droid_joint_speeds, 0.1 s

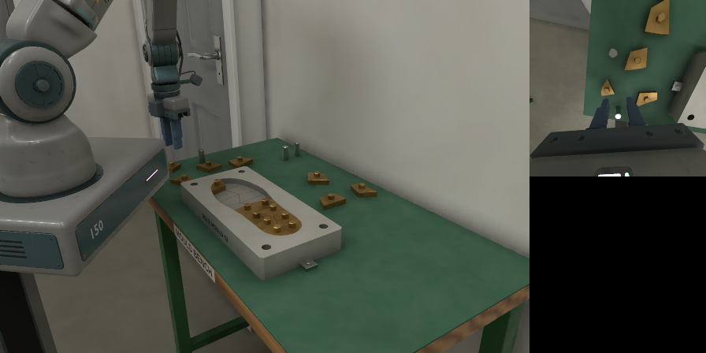R joints -58 42 34 120 -45 32 68, 94 426 865, 0 -1 -100, 84 -54 0, 30. Torso joints 561. Base. Camera 531 -580 1231, -18 90 -40, 98 18 -4

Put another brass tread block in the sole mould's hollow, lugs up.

[-0.17, 0.24, -0.07, -0.15, -0.21, -0.06, -0.16, 0.73, 0.000, 0.000, 0.000, 0.00]
